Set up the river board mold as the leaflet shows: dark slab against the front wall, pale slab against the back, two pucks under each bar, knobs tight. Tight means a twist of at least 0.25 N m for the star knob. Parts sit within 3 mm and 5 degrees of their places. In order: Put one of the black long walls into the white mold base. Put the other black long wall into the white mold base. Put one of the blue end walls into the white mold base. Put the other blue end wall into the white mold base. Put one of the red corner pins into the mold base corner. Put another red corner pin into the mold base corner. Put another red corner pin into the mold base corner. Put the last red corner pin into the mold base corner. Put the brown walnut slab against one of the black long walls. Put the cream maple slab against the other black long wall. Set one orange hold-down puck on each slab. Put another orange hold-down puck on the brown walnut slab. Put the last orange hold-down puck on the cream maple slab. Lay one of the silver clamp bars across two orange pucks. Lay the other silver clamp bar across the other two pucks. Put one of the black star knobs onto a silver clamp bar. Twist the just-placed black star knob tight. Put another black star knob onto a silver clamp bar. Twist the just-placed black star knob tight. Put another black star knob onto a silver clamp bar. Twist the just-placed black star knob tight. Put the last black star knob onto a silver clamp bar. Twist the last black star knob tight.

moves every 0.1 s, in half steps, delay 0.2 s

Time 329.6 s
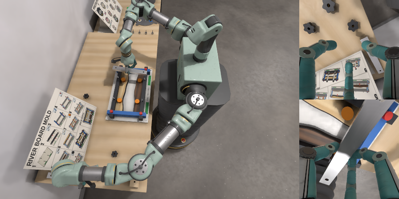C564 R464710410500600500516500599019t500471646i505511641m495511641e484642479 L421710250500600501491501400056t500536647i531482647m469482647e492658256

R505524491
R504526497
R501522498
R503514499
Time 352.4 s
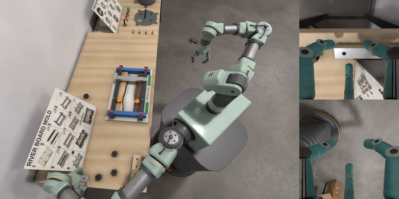C564 R583705429499600500591501541064t500460647i535520647m465520646e654650428 L401738239501600500410500456063t500539647i534480647m466480647e463661212

L500516496
L501514498
L503510499
L503508499
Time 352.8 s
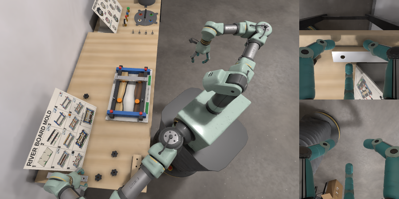C564 R583705429499600500591501541064t500460647i535520647m465520646e654650428 L400741239501600500410501456063t500539647i534480647m466480647e462661212

L503506499
hold
hold
Lm499500500
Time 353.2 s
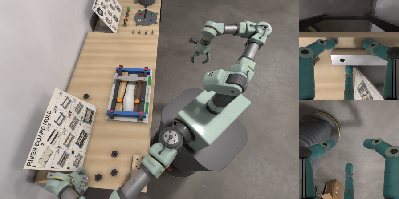C564 R583705429499600500591501541064t500460647i535520647m465520646e654650428 L400743239501600500410501456063t500539647i534480647m466480647e462661213

hold
Lm499500500
Li501500500m499500500
Lt500495500i495503500m505503500
hold
Lt500495500
Lt500495500i495503500m505503500
Lt500495500i495503500m505503500
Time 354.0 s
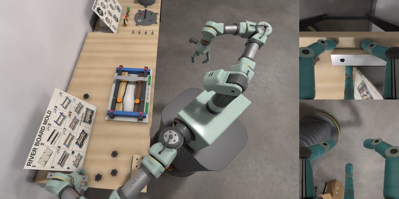C564 R583705429499600500591501541064t500460647i535520647m465520646e654650428 L400743239501600500410501456056t500536647i531482647m468482647e461661213

Lt500495500i495503500m505503500
Lt500495500i495503500m500500499
Lt500495500i495503500
Lt500495500i495503500
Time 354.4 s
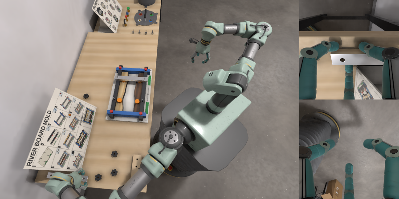C564 R583705429499600500591501541064t500460647i535520647m465520646e654650428 L400743239501600500410501456046t500530647i526485647m472484647e461661213

Lt500495500i495503500
Lt500495500i495503500
Lt500495500i495503500m500500501
Lt500495500i495503500
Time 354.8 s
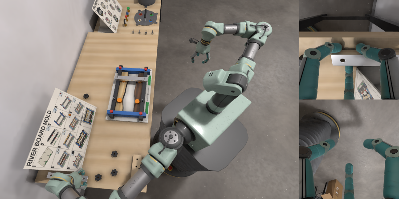C564 R583705429499600500591501541064t500460647i535520647m465520646e654650428 L400744239501600500410501456039t500523647i521488647m470483646e461661213

Lt500495500i495503500
Lt500500499i495503500
L502500501t500501500i495503500
Li494503500
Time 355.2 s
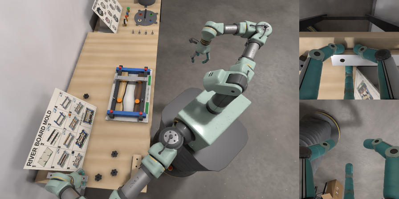C564 R583705429499600500591501541064t500460647i535520647m465520646e654650428 L400743239501600500410501456032t500518647i516491647m470483647e461661213

Li494503499m501500499
Li493503499m501500499
Lt500499499i497501498m502501499
Lt500487494i484508490m518510494
Lt500476487i471516477m532518484
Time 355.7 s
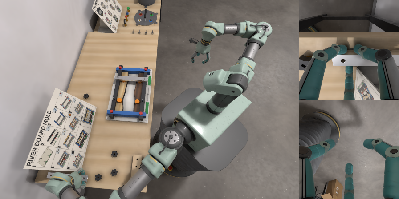C564 R583705429499600500591501541064t500460647i535520647m465520646e653650428 L400743239501600500410501456030t500519647i512494647m469482647e461661213

Lt500471481i464519466m541523474
Lt500476483i469513472
Li470512473
Lt500477484
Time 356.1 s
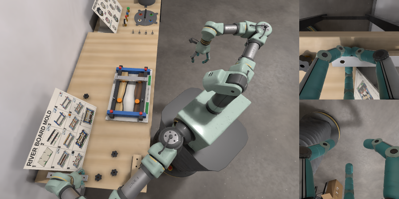C564 R583705429499600500591501541064t500460647i535520647m465520646e654650428 L400744239501600500410501456018t500511644i506502642m471482646e461662213

hold
L505496496500502500500
L506496492500504500500m539525475
L511496488500506500500
L512494486499508502500
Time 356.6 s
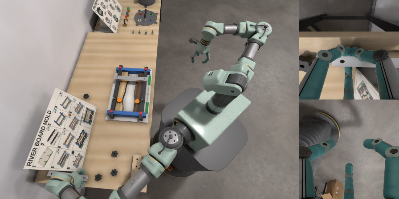C564 R583705429499600500591501541064t500460647i535520647m465520646e654650428 L400744239501600500410501456018t500511643i505503642m472482646e461662213

L514494482499510502500
L515492481499510502500
L518494483500510500500
L520494483500508500500
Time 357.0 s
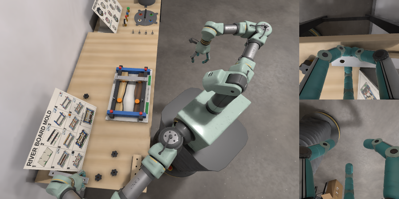C564 R583705429499600500591501541064t500460647i535520647m465520646e654650428 L402744236500600500408500461018t500511643i506503642m472481646e463661211

L524496485500506500500
L525496486500504500500
L526498489e520502483
L529498488500502500500
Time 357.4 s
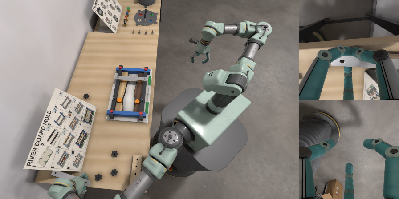C564 R583705429499600500591501541064t500460647i535520647m465520646e654650428 L405743234500600500407500464018t500511643i506503642m473481646e466660209

L530496491
L532496490500502500500
L530494491
L529494493500502500500
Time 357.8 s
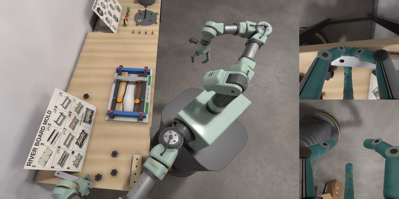C564 R583705429499600500591501541064t500460647i535520647m465520646e654650428 L409744232500600500406500465018t500511643i506503642m473481646e469660206

L524494493
L521496495500502500500
L516496495
L513496498
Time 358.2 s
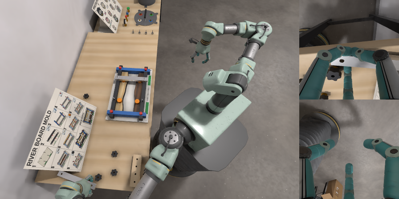C564 R583705429499600500591501541064t500460647i535520647m465520646e654650428 L413743231500600500406500466018t500511643i506503642m473480646e473659204

hold
hold
hold
Lt500482489i476509481m530521484
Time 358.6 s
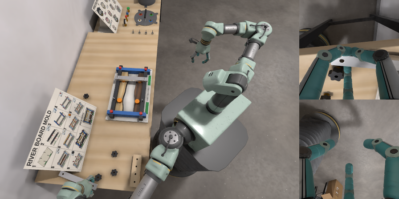C564 R583705429499600500591501541064t500460647i535520647m465520646e654650428 L415744230500600500406500467018t500511644i506503642m473480646e474659203

Lt500494497i491503495m511508497
L503494499t500501500i501500500m499500500
Lt500502500i502499500m499499500
Lt500502500i502498500m498499500
Lt500503500i503498500m498499500
Lt500515501i520485502m489496499
Lt500521502i528478503m486495500
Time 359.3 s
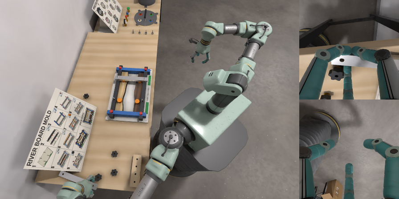C564 R583705429499600500591501541064t500460647i535520647m465520646e654650428 L415743230500600500406500467024t500515644i509502643m470478647e475659203

Lt500517502i520483503m490498500
Lt500510501m497501500
Lm503503500
Li500499500m505503500
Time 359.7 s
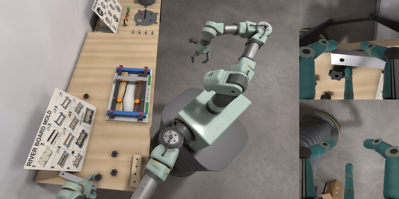C564 R583705429499600500591501541064t500460647i535520647m465520646e654650428 L415743230500600500406500467064t500535646i532483646m458475647e475659203

Lt500501500i500499500m503502500
L500498500500502500500t500501500m504503500
L497498501500506500500t500502500i501499500m504503500
L492496502500508500500
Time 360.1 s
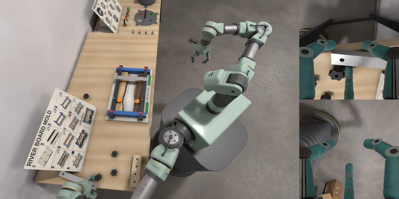C564 R583705429499600500591501541064t500460647i535520647m465520646e654650428 L415743230500600500406500467064t500538647i533481646m462478647e475659203

L486494504500510500500t500502500i502499500m501500500
L481492506500514500500
L477492508500516500500i502499500
L474492511500514500500t500501500
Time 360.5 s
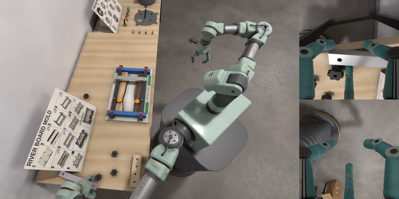C564 R583705429499600500591501541064t500460647i535520647m465520646e654650428 L413743231501600500404501470063t500540647i534480646m465480647e473659204

L469494511500510500500
L465494511
L461494513
L460494515
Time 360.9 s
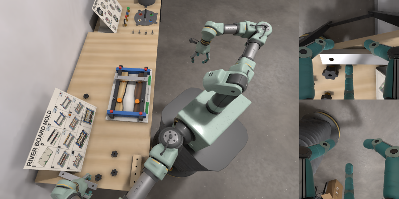C564 R583705429499600500591501541064t500460647i535520647m465520646e654650428 L409742232501600500402501478065t500541647i535480646m465480647e470659206

L460496515
L463498514
L467498512
L473500508
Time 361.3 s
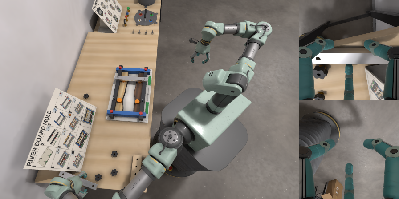C564 R583705429499600500591501541064t500460647i535520647m465520646e654650428 L401742235501600500402501479066t500541647i535480646m465480647e464660211

L478500507
L484502505
L488500505
L495500502
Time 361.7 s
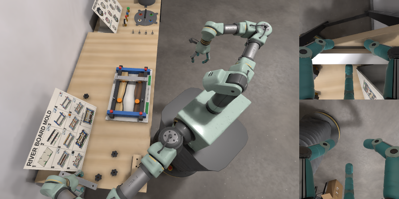C564 R583705429499600500591501541064t500460647i535520647m465520646e654650428 L396742236501600500402501479066t500541647i535480646m465480647e460661214

hold
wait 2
L499498497t500497500i497502500m502501500
L497500496499498502500t500493499i492505499m508505498
L497500496t500497500i498501500m503502500
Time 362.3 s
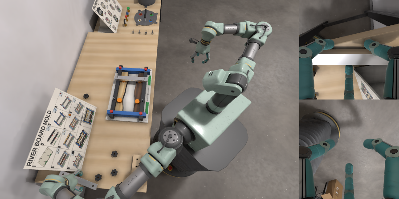C564 R583705429499600500591501541064t500460647i535520647m465520646e654650428 L395743237501600500402501479066t500541647i535480646m465480647e458661216

Lt500496500i496502500m504502500
Lt500496501i497502501m499500501
hold
Lt500495500i496502500
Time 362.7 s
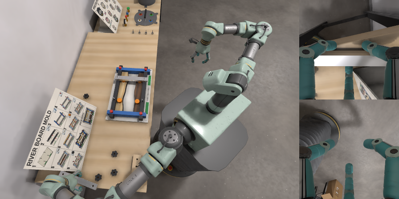C564 R583705429499600500591501541064t500460647i535520647m465520646e654650428 L394743236500600499402500478056t500536646i531482646m468481646e458662216

Lt500494500i495502500
Lt500494500i495502500
Lt500495500i496503500
Lt500494500i496503500
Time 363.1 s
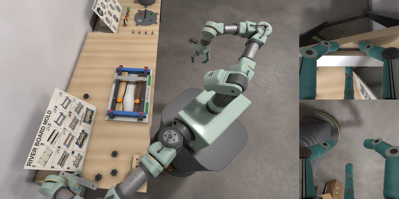C564 R583705429499600500591501541064t500460647i535520647m465520646e654650428 L394743236500600499402500478049t500529647i526485647m468481647e458662216

Lt500494500i496503500
Lt500495500i496502500
Lt500494500i495502500
Lt500494500i495503500
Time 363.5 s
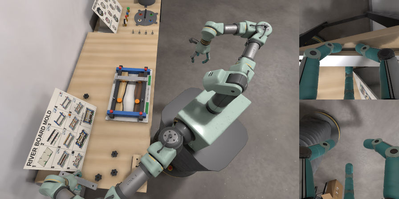C564 R583705429499600500591501541064t500460647i535520647m465520646e654650428 L394743236500600499402500478040t500522647i521488647m468481647e458662216

Lt500494500i496503500
Lt500494500i495503500
Lt500494500i495503500
Lt500500499i495503500
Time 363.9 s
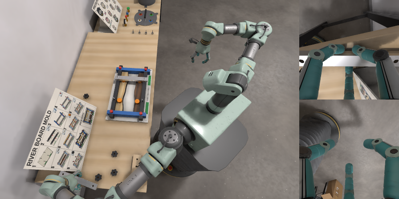C564 R583705429499600500591501541064t500460647i535520647m465520646e654650428 L394743236500600499402500478032t500516647i516490647m468481647e458662216

Lt500501499i495503500
Li495503499
Li494503500
Li494503499
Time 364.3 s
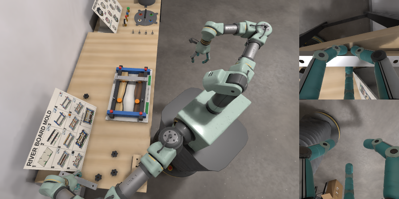C564 R583705429499600500591501541064t500460647i535520647m465520646e654650428 L394743236500600499402500478026t500513647i511494647m467481647e458662216

Lt500497499i494502497m506503499
Lt500485492i480510485m522512492
Lt500474483i469516471m536520481
Lt500472480i466517466m541523475
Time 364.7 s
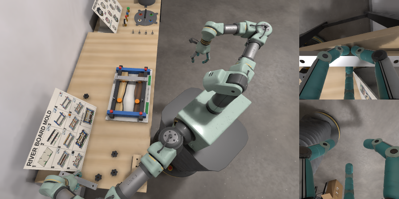C564 R583705429499600500591501541064t500460647i535520647m465520646e654650428 L394743236500600499402500478022t500512646i507498647m468482647e458662216

Lt500476483i469515471m538522478
Lt500481488i474512478m531518484
Lt500479485i471514474m535520481
Lt500476483i468516470m538522477
Lt500475482i467516468m540523476
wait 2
L503490499
L503484499
L504474497
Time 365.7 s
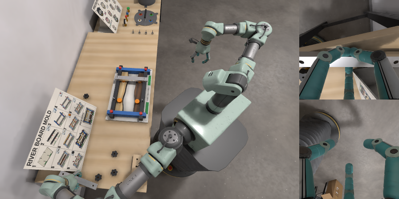C564 R583705429499600500591501541064t500460647i535520647m465520646e654650428 L394744236500600499402500478017t500508644i505500644m469482646e458662216

L505464498
L509454496
L515444497502498501500m538525476e516498483
L527440496503494499500
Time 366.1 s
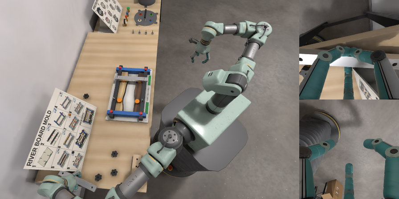C564 R583705429499600500591501541064t500460647i535520647m465520646e654650428 L394741236500600499402500478017t500508644i505500644m471481646e459661215

L542438497503490499500
L559436495501486498500
L572432493501482498500
L577426491501480498500e563484454
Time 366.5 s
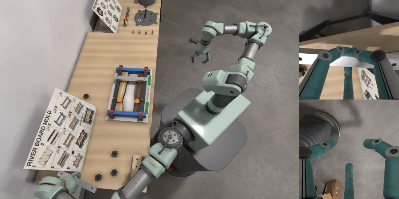C564 R583705429499600500591501541064t500460647i535520647m465520646e654651428 L399731235500600500403500475017t500508644i505500644m471480646e463660212

L578424494503478499500
L574428505503478499500
L568438520503480499500
L560452545501486498500
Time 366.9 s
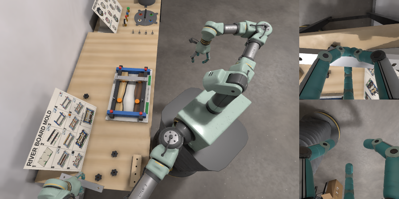C564 R583704429499600500591501541064t500460647i535520647m465520646e654650428 L411720234501600501407501464017t500508644i505500644m471480646e473657204

L552464568
L544476591
L538484604
L532490610e454516527
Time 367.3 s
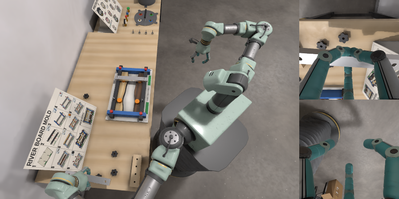C564 R583705429499600500591501541064t500460647i535520647m465520646e653650428 L420713242501600501410501457016t500508644i505500644m471480646e478655201

L532490610
L532490610
L535490609
L535492609
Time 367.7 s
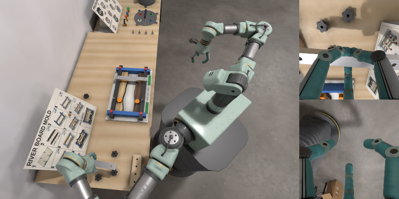C564 R583705429499600500591501541064t500460647i535520647m465520646e653650428 L425712260501600501410501457016t500508644i505500644m471480646e472657205

L538492608
L537492610
L536490612
L535488614
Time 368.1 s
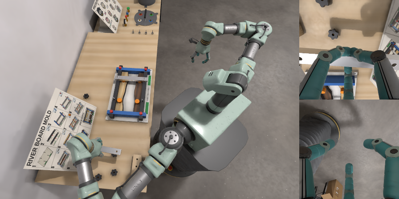C564 R583705429499600500591501541064t500460647i535520647m465520646e654650428 L431711278501600501410501457016t500508644i505500644m471480646e462658212

L536488612
L538492608
L539496605
L542496604
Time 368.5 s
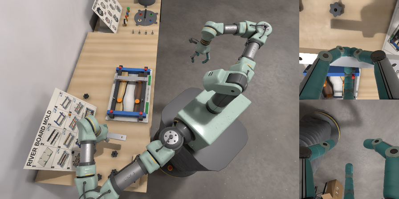C564 R583705429499600500591501541064t500460647i535520647m465520646e654650428 L437710297501600501410501457016t500508644i505500644m471480646e450660225

L545494603e445508609
L544492605
L543494602
L545496603
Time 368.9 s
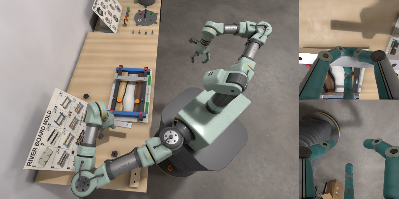C564 R583705429499600500591501541064t500460647i535520647m465520646e654650428 L443710314501600501410501457016t500508644i505501644m471480646e440663242

L547496604
L551494604
L551492604
L549492600
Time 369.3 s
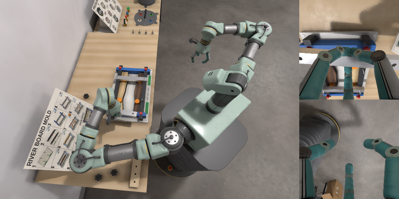C564 R583705429499600500591501541064t500460647i535520647m465520646e654650428 L450710332501600501410501457016t500508644i505501644m471480646e434664261

L542494595
L536494585
L531496573
L524504553
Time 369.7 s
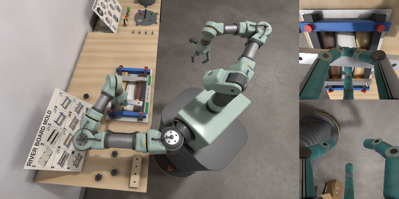C564 R583705429499600500591501541064t500460647i535520647m465520646e654650428 L458709349501600501410501457016t500508644i505501644m471480646e432665282

L516516533
L507526517
L502530505
L500526500
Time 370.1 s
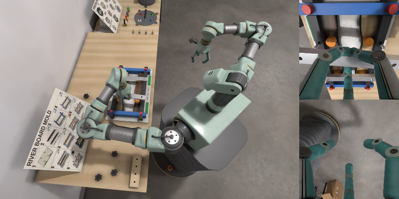C564 R583705430499600500591501541064t500460647i535520647m465520646e654650428 L462711358501600501410501457016t500508644i505501644m471480646e433666294

L499520497502500501500
hold
hold
hold
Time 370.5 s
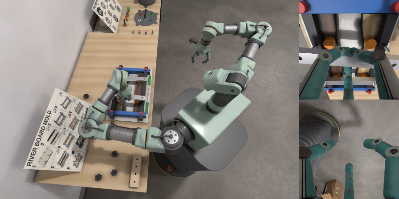C564 R583705429499600500591501541064t500460647i535520647m465520646e654650428 L462716358501600501410501457016t500508644i505501644m471480646e433669295

L502496496
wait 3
L499496497
hold
L500496496
L500496496
hold
hold
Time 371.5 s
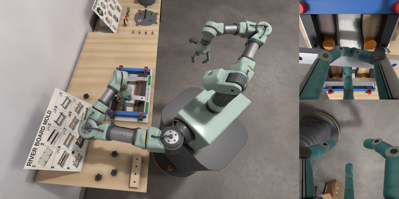C564 R583705429499600500591501541064t500460647i535520647m465520646e654650428 L462716358501600501410501457016t500508644i505501644m471480646e433670294

hold
L501498498500498500500
L499500497500496500500
L499504497501492498500
L499506497501490498500
